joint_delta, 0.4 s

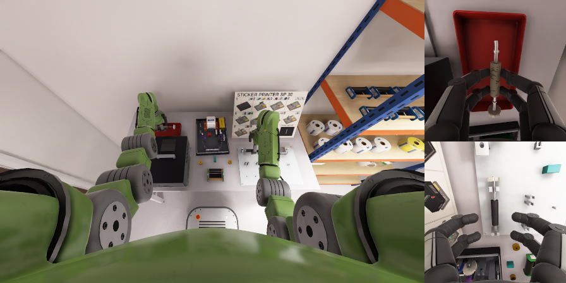R joints 7 -7 45 65 134 128 -53, 494 -246 83, -1 0 -100, -100 -1 1, 53, tips 18 -34 134, 18 34 134, -18 34 134, -18 -34 133. L joints 13 38 15 33 152 96 -43, 650 326 65, 9 0 -100, 100 0 9, 12, tips 18 14 146, 18 -14 147, -18 -14 146, -18 14 146. Torso joints 848. Base. Head 0 60. Camera 101 1 827, 50 0 -87, 0 -100 0

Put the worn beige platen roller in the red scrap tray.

Rt500500500i500500500m500500499r500500500 L501536445469528434525488t500486494i500520491m500518492r500481492 B500500500
